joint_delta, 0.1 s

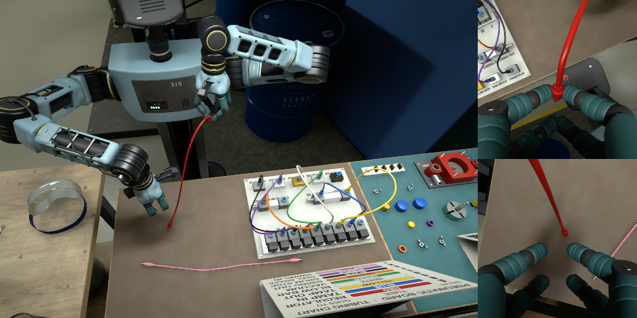R joints 115 27 -106 97 115 -80 47, 453 -54 1028, -3 8 -100, 95 31 0, 18, tips 19 -17 131, 19 17 131, -19 17 131, -19 -17 131. L joints 127 49 -72 122 -50 107 -31, 291 137 1210, 14 -7 -99, -43 -90 0, 5, tips 18 10 130, 19 -11 130, -19 -5 130, -19 4 130. Torso joints 681. Base. Camera 853 103 1786, -56 11 -82, 16 99 3

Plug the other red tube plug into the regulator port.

R500500500500500500500499t500500500i500500499m500500500 L500500500500500500500495t500478488i501532479m500531477r500469476 B500500500
